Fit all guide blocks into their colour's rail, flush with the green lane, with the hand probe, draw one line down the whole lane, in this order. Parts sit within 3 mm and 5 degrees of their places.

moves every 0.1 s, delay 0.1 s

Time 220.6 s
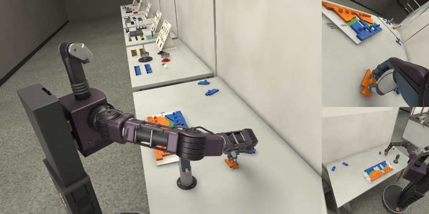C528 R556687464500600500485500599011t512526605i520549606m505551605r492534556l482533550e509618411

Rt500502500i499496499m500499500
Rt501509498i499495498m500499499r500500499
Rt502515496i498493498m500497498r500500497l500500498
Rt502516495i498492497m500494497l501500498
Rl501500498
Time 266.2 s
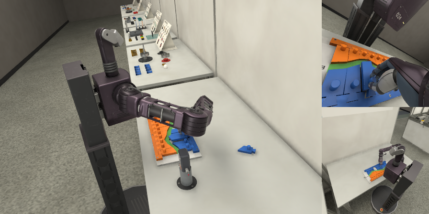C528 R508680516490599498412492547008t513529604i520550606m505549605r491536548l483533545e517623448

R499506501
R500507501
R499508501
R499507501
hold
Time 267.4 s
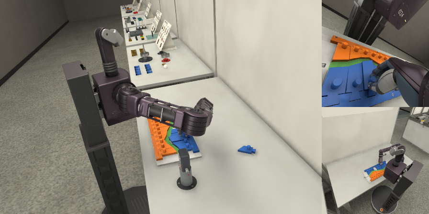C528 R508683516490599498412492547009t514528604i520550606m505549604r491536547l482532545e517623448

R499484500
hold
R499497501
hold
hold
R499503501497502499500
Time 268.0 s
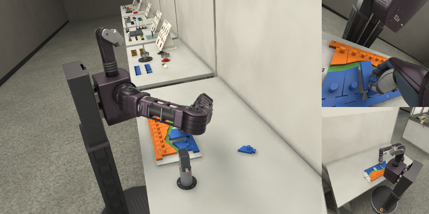C528 R508677516490599498412492547008t513529604i520550606m505549605r491536547l482532545e517621448

R499506502495504499500
R499507502494505499500
R500506501495505500500
R500504501497503500500
hold
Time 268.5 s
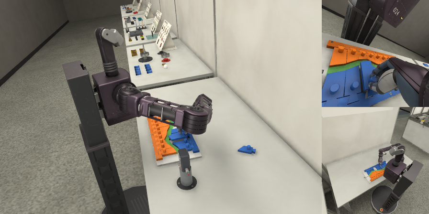C528 R508680516491599491415497553008t513529604i520550606m505549605r491536547l482532545e517622449

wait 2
R499500500
R499501500
R499503501
R499504501
R499503501
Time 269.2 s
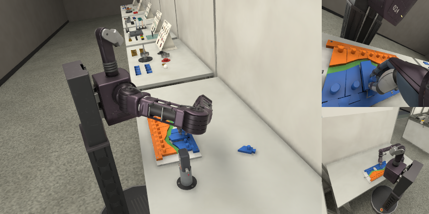C528 R508681516491599490415497553008t513529604i520550606m505549605r491536547l482532545e518622449

R499501501
R499500501
R499500500
hold
R500500500
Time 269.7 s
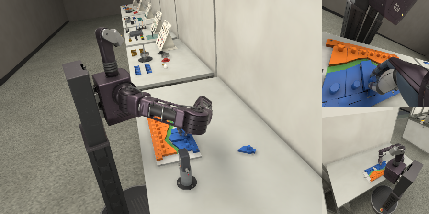C528 R508682516491599490415497553008t513528604i520550606m505549605r491536547l482532545e518623449

R500500501
R500501502
hold
R499502501
R499503500
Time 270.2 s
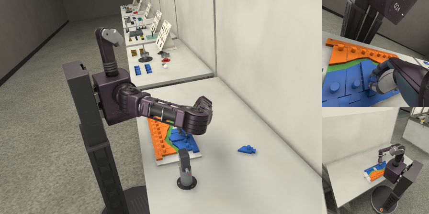C528 R508682517491599490415497553009t513528604i520550606m505549605r491536547l482532545e518623450

R499504500
R499504500
R499504501
hold
hold
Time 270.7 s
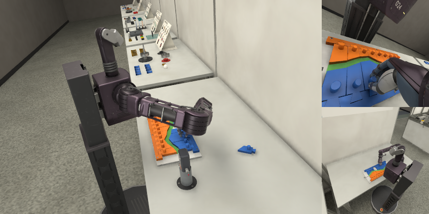C528 R508684516491599490415497553008t513529604i520550606m505549605r491536547l482532545e518624450

hold
R499500500t501505499i499496499m500498499
Rt499500500i500499500m500499500
Rt500498500i500502500m500502500
Rt500496500i500504500m500505500
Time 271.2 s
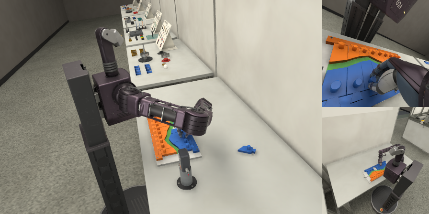C528 R508685516491599490415497553010t512527605i521551606m505549605r491536547l482532545e518624450

Rt500490500i500511499m500511500r500500501l500500501
Rt500492500m500510500r500499504
Ri499505500r500499503l500501503
Rm501502500r500498503
Rr500499503l500501502
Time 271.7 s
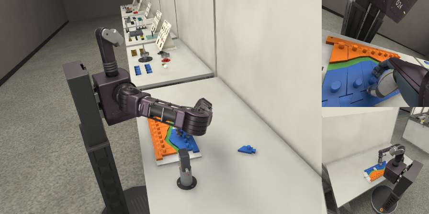C528 R508685516491599490415497553030t512518605i520561605m505561605r492535551l482532548e518624450

Rr500499503
Rl501500501
Rr500500502l501500501
R501491500
R504478498500502499500
R514473494501507499500
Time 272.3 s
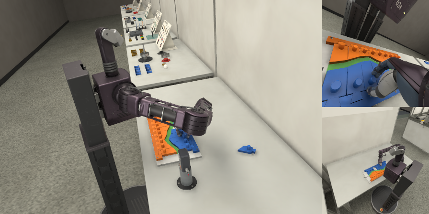C528 R508685516491599490415497553030t512518604i520561606m506561605r492534555l482533550e518623450

R527480487501514499500
R537490482501519499500
R540497480501520498500
R541500480501520498500
R541500481501520498500e492496491
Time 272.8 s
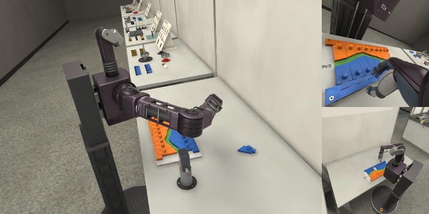C528 R522676510491599495431498572030t512518604i520561606m506561605r492534555l482533550e512620442

R541500481500520497500e495494494
R540499481500520497500
R540499481500520497500
R540500481500520497500
R540500481500520497500
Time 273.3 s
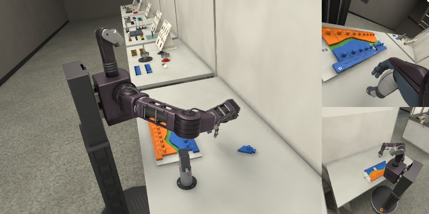C528 R544676500493600499460498592030t512518604i520561606m506561605r492534555l482533550e510618439

R540500481500520497500
R541499481499521497500
R540500481499521498500
R540501482499520497500
R540504482499520497500
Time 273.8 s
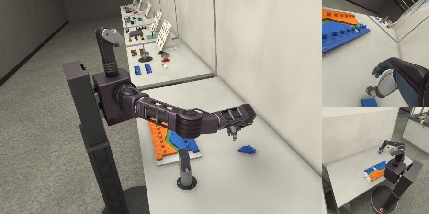C528 R565676490497600500495499600030t512518604i520561606m506561605r492534555l482533550e511619441

R533509485499516498500
R522516490499511498500
R511516496499506499500
R504509499499503499500
hold
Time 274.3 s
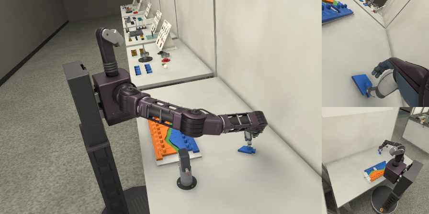C528 R579681484499600500519500598030t512518604i520561606m506561605r492534555l482533550e515622446

hold
hold
R499504501t500505500i500494500m500496500
R499509501
R499511501t500505500i500494499m500496500
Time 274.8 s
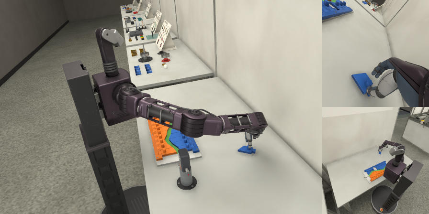C528 R580682484500600500520500598028t512519605i520559606m506560605r492534555l482533550e515623446

R499511501t500505500i500494499m500496500
Ri500495500m500496500
R499502501500500499500t500504500i500496500m500495500
Rt500505500i500496500m500495500
Rt501500500i500499500m500495500
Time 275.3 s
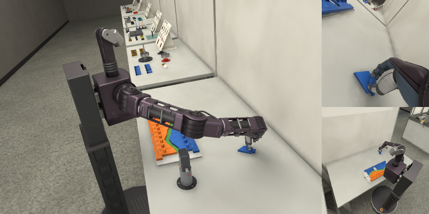C528 R580687484500600500520500598014t512525605i520551605m506554605r492534555l482533550e516625447

Rt500499500m500495500
Rt501506498i500497499m500499499
Rt501512497i499495499m500499499r500500499l500500499
Rt501513496i499495498m499498498r500500497l500500498
Rt501511497m499496498
